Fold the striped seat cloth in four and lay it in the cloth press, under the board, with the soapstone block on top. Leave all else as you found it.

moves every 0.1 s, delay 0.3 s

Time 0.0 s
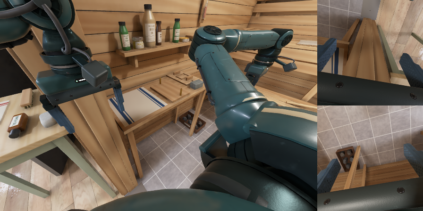C539 R602572363501600501421502439110e530519340 L457552300500600501420501440110e401514252 E462539

hold
E490501
E465503
E432505
E400508
E382509
E381509
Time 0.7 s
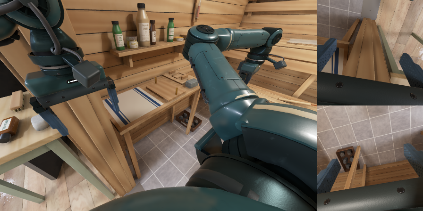C540 R585571375501600501429502430110e517518344 L449552295500600501428501431110e399514241 E455539

E398508
E430505
hold
hold
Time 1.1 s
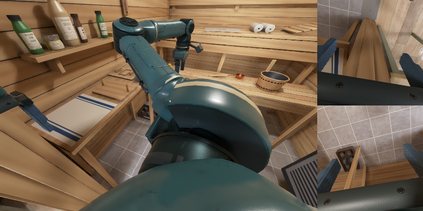C542 R506571400500600502470502405110e460517341 L423551266500600501468501405110e404513195 E428541

hold
hold
hold
hold
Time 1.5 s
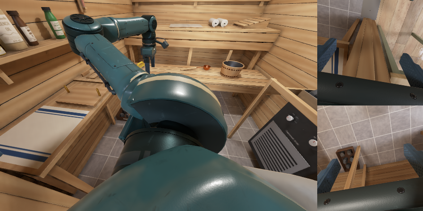C542 R483570400500600502483502402110e446517335 L418551256500600501481501402110e409513183 E420542

hold
B500499500
B500497501
B500495502
B499492504
B499489505
B499486506
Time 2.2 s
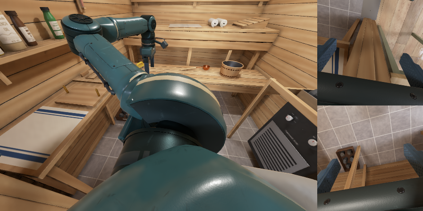C542 R483570400500600502483502402110e446517335 L418551256500600501481501402110e409513183 E420542

B500484506
B499482507
B499480509
B499477510
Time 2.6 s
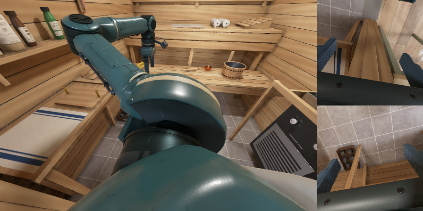C542 R483570400500600502483502402110e446517334 L418551256500600501481501402110e409513182 E420542

B499475511
B499473511
B499471512
B499469513
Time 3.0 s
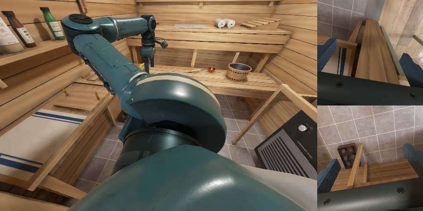C542 R483570400500600502483502402110e446517335 L418551256500600501481501402110e409513183 E420542

B498468514
B498466514
B499465515
B499463516
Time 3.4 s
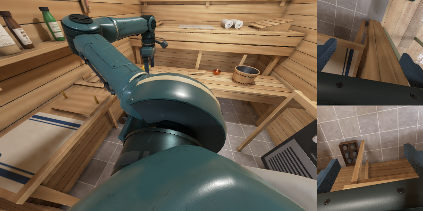C542 R483570400500600502483502402110e446517335 L418551256500600501481501402110e409513183 E420542

B499462516
B498461516
B498461516
B498460517
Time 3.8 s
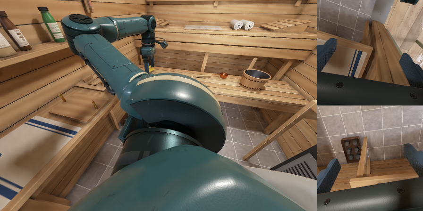C542 R483570400500600502483502402110e446517334 L418551256500600501481501402110e408513181 E420542

B499459517
B499459518
B498458518
B498459517
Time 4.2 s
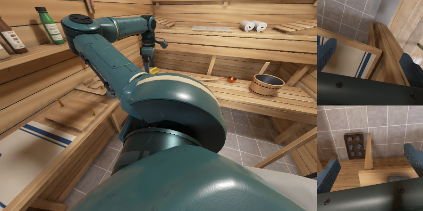C542 R483570400500600502483502402110e446517335 L418551256500600501481501402110e409513183 E420542

B498459517
B499459517
B499460517
B498460517
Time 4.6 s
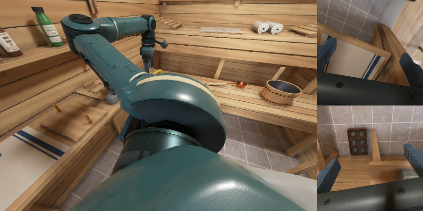C542 R483570400500600502483502402110e446517335 L418551256500600501481501402110e409513183 E420542

B498462516
B498463516
B499464515
B499465515
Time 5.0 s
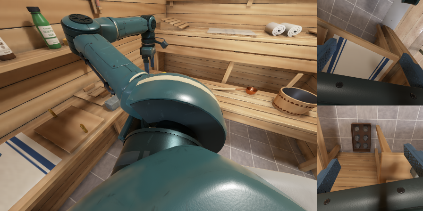C542 R483570400500600502483502402110e446517335 L418551256500600501481501402110e409513183 E420542

B499466514
B498468514
B498470513
B499472512
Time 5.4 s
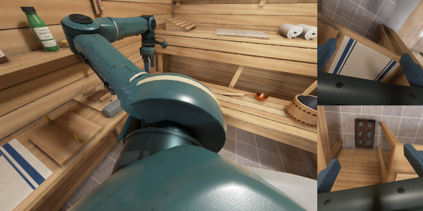C542 R483570400500600502483502402110e446517335 L418551256500600501481501402110e409513183 E420542

B499473511
B499476510
B499478509
B499480508
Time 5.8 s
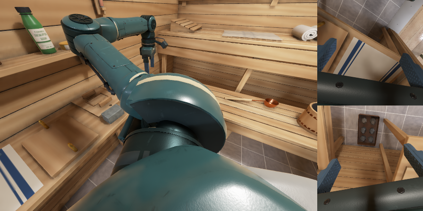C542 R483570400500600501483501402110e446517335 L418551256500600501481501402110e409513183 E420542

B499482507
B499485507
B500488506
B500490504
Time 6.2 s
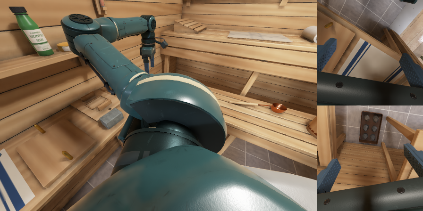C542 R483570400500600501483501402110e446517335 L418551256500600501481501402110e409513183 E420542

B500492503
B499495502
hold
hold
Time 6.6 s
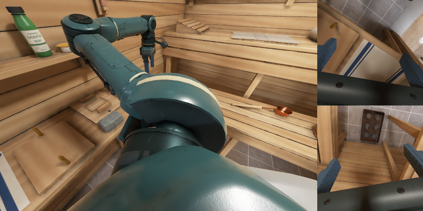C542 R483570400500600501483501402110e446517335 L418551256500600501481501402110e409513183 E420542

hold
hold
hold
R500497500e500497500 L500497500e500497500
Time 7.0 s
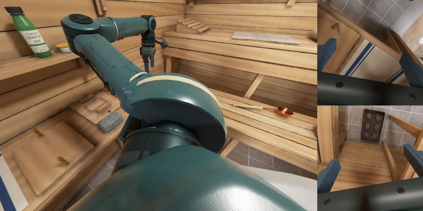C542 R483570400500600502483502402110e446517335 L418551256500600501481501402110e409513183 E420542

R500490500e500490500 L500490500e500490500
R500482500e500482500 L500482500e500482500
R500476500e500477500 L500476500e500477500
R500472500e501475500 L500472500e501475501
R500475500e501477500 L500475500e501476500
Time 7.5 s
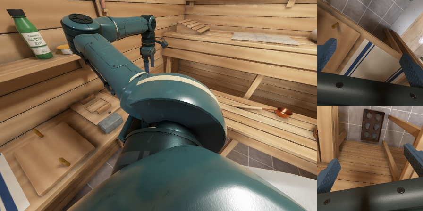C542 R483570400500600502483502402110e446517335 L418550256500600501481501402110e409513183 E420542

R500477500e500479500 L500477500e500478500
R500479500e500479500 L500479500e500479500
R500480500e500479500 L500480500e500480500
R500480500e500480500 L500481500e500480500
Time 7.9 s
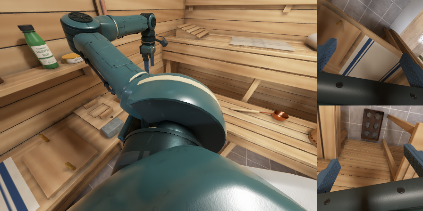C542 R483569400500600501483501402110e446517335 L418549256500600501481501402110e409512183 E420542

R500482500e500481500 L500482500e499481500
R500487500e499483501 L500487500e498483500
hold
L500499500
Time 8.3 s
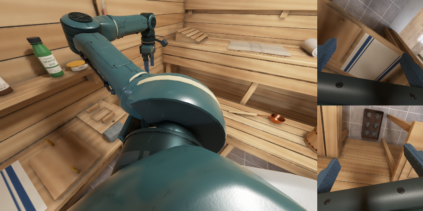C542 R483569400500600502483502402110e446517335 L418549256500600501481501402110e409512183 E420542

hold
hold
hold
E503501
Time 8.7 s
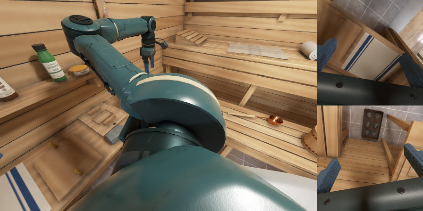C542 R483571400500600502483501402110e446518335 L418551256500600501481501402110e409513183 E420542

E518501
E545503
E579505
E611507
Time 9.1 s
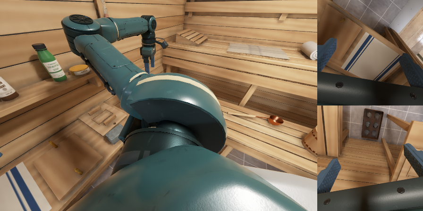C542 R486571400500600502481502402110e447518336 L419551257500600501480501402110e408513184 E421542

E635508
E648508
E649508
E637508
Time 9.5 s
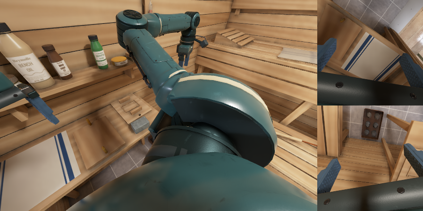C544 R554570390501600501444502417110e493517346 L436550285500600501443501418110e398513222 E444543

E615507
E584505
hold
hold
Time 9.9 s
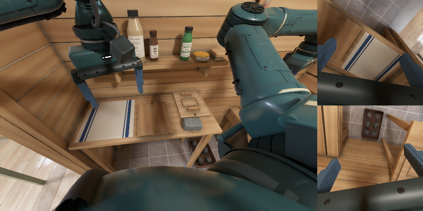C546 R635569329501600501407502463110e560516327 L478550309501600501407501464110e411512279 E478545

hold
hold
hold
hold
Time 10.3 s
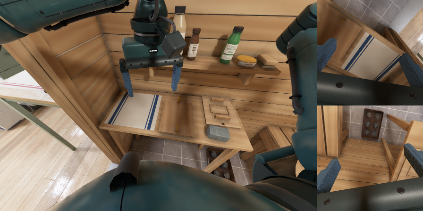C546 R650569305501600501402502479110e576516315 L492550310501600500402501480110e421512292 E488546

hold
R497500495500500500460 L491507509500494500460
R494500490500500500460 L481514518500487500460
R491499488500500500460 L476518522500484500460
R491499488500500500465 L476518522500484500460
R492499488 L476517521500484500500
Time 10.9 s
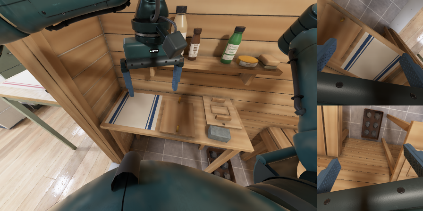C546 R649569303501600501402501479101e575516315 L489551313500600500403501475105e418513292 E488546

R493499488 L476517521500484500500
R493499488 L477517521500484500500
R492499488 L478517521501484500500
R492499488 L478518522501484500500
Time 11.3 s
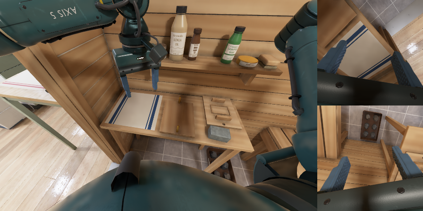C546 R646569298501600501402502479065e572515316 L479559322501600500412501453069e411518291 E488546

R492499488 L477518523500485500500
R493499488 L478518523500484500500
R493499489 L479517522500484500500
R493499488 L479517521500485500500
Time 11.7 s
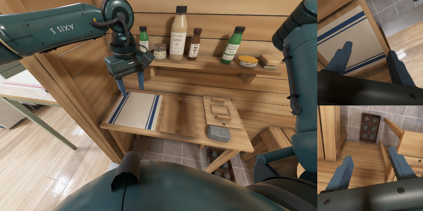C546 R643568293501600501402502479061e571514316 L469567331501600501425501433060e406522290 E488546

R492500488 L478517520501485500500
R492500488 L479517520501484500500
R491499488 L479517521500484500500
R491499489 L478518522500484500500
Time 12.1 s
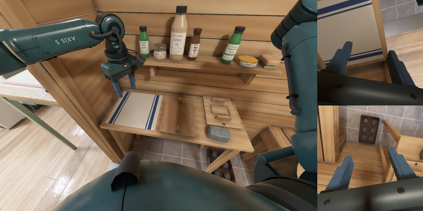C546 R640568288502600501402502479061e569513316 L460574340501600500443501418060e404526290 E488546

R491499489 L476518521500485500500
R492499488 L475519521500485501500
R493499489 L478519520501485501500
R495499493 L487513513501490500500
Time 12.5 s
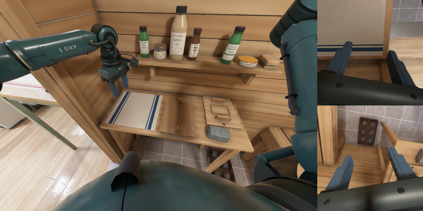C546 R636568283502600501402502479061e568512316 L450582349501600501464501407060e403531291 E488546

hold
L500500501
hold
hold
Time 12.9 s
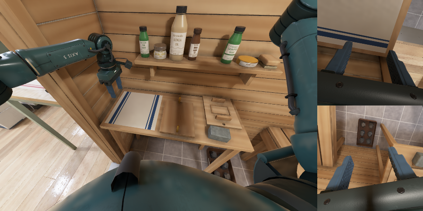C546 R633567279502600501402502479061e567511316 L443588356500600501480501402060e404534291 E488546

R501500500
R503500500500498498500
R505500501500496496500
R508499501499493493500
R511498502499491491500
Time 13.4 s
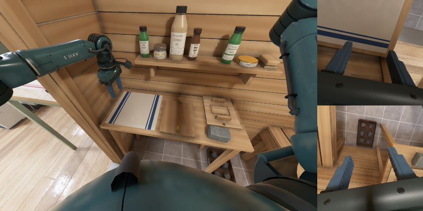C546 R634567279502600501402502478061e567511316 L443588356500600501480501402060e404534291 E488546

R514496502499489489500
R517494502498487487500
R519493502497486485500e490498501
R520490502495484484500
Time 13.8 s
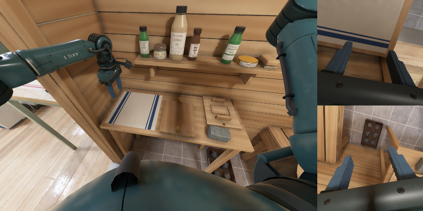C546 R637567280512599501406512468061e565511316 L443588356500600501480501402060e404533291 E488546

R522487502493483482500
R523483502491483479500e485501502
R523480501490483478500
R522475499487483477500e483500501
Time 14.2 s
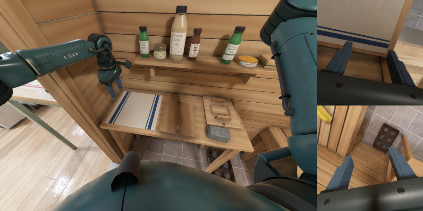C546 R646563281534594500420529447061e561512317 L443588356500600501480501402060e404533291 E488546

R521470497484484476500e482501502
R518466496481486476500e481502502
R515463493479489476500e480503502 L500500500
R511459489476492475500e479504501
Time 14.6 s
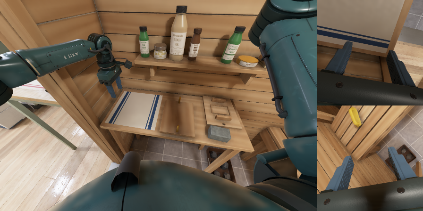C546 R655553281563578498448540424061e553511318 L443587356500600501480501402060e404533291 E488546

R507453488475496475500e478504500
R503448491479501474500e478504500 Le501496500
R501446497487506472500e480504499
R498447502495510472500e481503499
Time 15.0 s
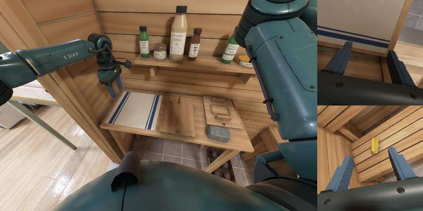C546 R661537277587549488473526407061e545512318 L443588356500600501480501402060e404533291 E488546

R493451504501512473500e482504498
R485455502504513474500e482504498
R478462497505516477500e483505498
R473469491503519480500
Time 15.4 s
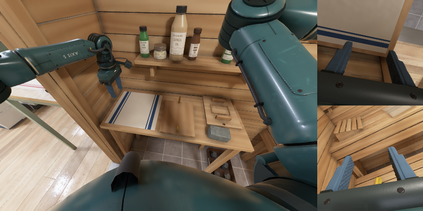C546 R660515277596510474472522407061e537513317 L443588356500600501480501402060e404533291 E488546

R471477483499523486500e493507501
R471481478494527491500e500506503
R469486476492530496500e506507504
R467491478492531499500
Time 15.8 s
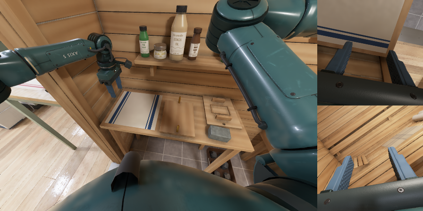C546 R651500274585482451459537416061e531515317 L443587356500600501480501402060e404532291 E488546

R463496482494531501500e508508504
R461501485497531503500e508509505
R461505489499530505500e509509505
R461508493501529506500
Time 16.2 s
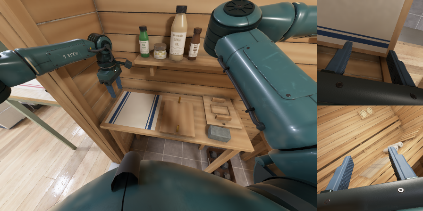C546 R637495265556472422429531437061e533517318 L443587356500600501480501402060e404532291 E488546

R461511497503528507500e508506503
R463513501505526508500
R465515505506525508500e509507503
R468516507507523508500e509508503
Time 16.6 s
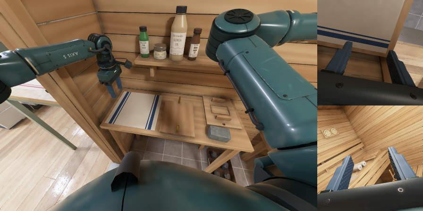C546 R620498262522475406407525472061e535520320 L443588356500600501480501402060e404533291 E488546

R470516509507521508500
R472515511508519508500e506504502
R475514512508518508500
R478513512508516507500e506505502
